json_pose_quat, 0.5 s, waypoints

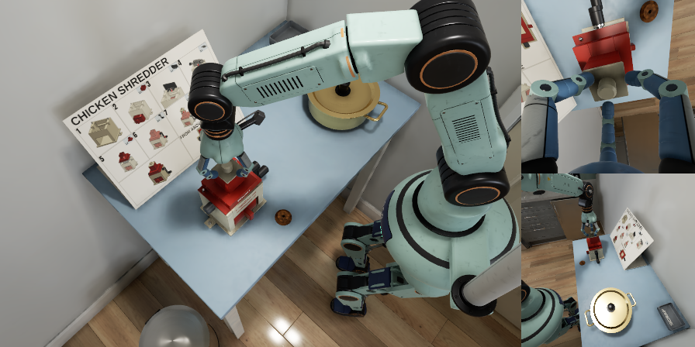R 486 73 223, -1 -2 -100, -27 96 -2, 46, tips 0 -29 146, 28 16 146, -27 16 146. Base. Camera 318 470 961, 11 -47 -88, -98 -21 0
{"arm": {"position": [0.486, 0.073, 0.223], "rotation": [0.007, 0.137, -0.991, 0.011], "gripper": 0.046, "thumb": [0.000, -0.029, 0.146], "index": [0.028, 0.016, 0.146], "middle": [-0.027, 0.016, 0.146]}, "base": [0.000, 0.000, 0.000]}

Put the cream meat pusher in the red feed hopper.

{"arm": {"position": [0.480, 0.072, 0.267], "gripper": 0.080, "thumb": [0.000, -0.051, 0.146], "index": [0.044, 0.026, 0.146], "middle": [-0.044, 0.025, 0.146]}}
